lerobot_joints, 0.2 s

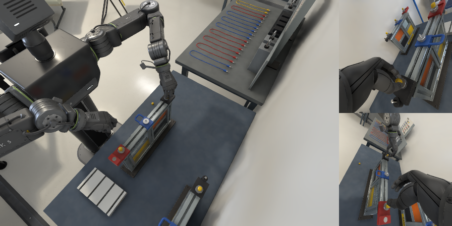R joints 139 51 -113 136 108 -46 24, 353 -62 393, 0 0 -100, 51 86 0, 26, tips 12 20 105, 20 58 106, 6 59 105, -9 34 55, -18 33 50. L joints 104 86 -99 138 76 -58 26, 408 244 290, 4 2 -100, -86 51 -3, 7, tips 13 -28 104, 20 -48 105, 5 -49 106, -8 -36 47, -18 -35 43. Torso joints 722. Base. Camera 684 -175 965, -27 44 -86, 83 55 2
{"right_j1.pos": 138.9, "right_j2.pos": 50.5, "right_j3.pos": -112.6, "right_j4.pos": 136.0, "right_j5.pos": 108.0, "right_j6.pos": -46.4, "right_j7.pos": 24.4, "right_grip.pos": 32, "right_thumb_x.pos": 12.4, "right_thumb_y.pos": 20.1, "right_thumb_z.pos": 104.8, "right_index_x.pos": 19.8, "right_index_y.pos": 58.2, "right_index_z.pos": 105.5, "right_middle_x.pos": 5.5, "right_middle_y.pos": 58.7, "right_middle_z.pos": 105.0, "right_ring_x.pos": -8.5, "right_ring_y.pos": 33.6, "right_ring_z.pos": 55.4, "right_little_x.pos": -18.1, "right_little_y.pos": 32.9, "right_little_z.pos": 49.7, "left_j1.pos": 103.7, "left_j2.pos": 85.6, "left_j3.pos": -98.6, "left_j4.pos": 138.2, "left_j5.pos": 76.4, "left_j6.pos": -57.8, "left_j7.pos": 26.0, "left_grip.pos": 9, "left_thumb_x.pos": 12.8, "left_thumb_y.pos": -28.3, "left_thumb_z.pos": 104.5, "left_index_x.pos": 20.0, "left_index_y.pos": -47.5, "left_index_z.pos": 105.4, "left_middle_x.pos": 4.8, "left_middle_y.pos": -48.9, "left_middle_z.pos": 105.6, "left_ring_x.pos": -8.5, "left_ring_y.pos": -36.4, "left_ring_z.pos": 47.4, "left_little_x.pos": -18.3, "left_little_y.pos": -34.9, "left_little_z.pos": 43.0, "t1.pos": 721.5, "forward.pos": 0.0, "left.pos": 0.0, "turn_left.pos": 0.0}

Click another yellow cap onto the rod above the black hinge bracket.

{"right_j1.pos": 138.8, "right_j2.pos": 50.5, "right_j3.pos": -112.7, "right_j4.pos": 136.1, "right_j5.pos": 107.9, "right_j6.pos": -46.4, "right_j7.pos": 24.5, "right_grip.pos": 32, "right_thumb_x.pos": 12.4, "right_thumb_y.pos": 19.6, "right_thumb_z.pos": 104.4, "right_index_x.pos": 19.8, "right_index_y.pos": 58.2, "right_index_z.pos": 105.5, "right_middle_x.pos": 5.5, "right_middle_y.pos": 58.7, "right_middle_z.pos": 105.0, "right_ring_x.pos": -8.6, "right_ring_y.pos": 33.6, "right_ring_z.pos": 55.2, "right_little_x.pos": -17.9, "right_little_y.pos": 33.0, "right_little_z.pos": 49.7, "left_j1.pos": 103.9, "left_j2.pos": 85.6, "left_j3.pos": -98.4, "left_j4.pos": 138.2, "left_j5.pos": 76.8, "left_j6.pos": -58.1, "left_j7.pos": 25.9, "left_grip.pos": 7, "left_thumb_x.pos": 12.8, "left_thumb_y.pos": -28.2, "left_thumb_z.pos": 104.5, "left_index_x.pos": 19.6, "left_index_y.pos": -48.1, "left_index_z.pos": 105.5, "left_middle_x.pos": 4.8, "left_middle_y.pos": -49.4, "left_middle_z.pos": 106.2, "left_ring_x.pos": -8.7, "left_ring_y.pos": -36.2, "left_ring_z.pos": 47.9, "left_little_x.pos": -18.0, "left_little_y.pos": -34.9, "left_little_z.pos": 42.9, "t1.pos": 721.8, "forward.pos": -0.2, "left.pos": -0.2, "turn_left.pos": 0.0}
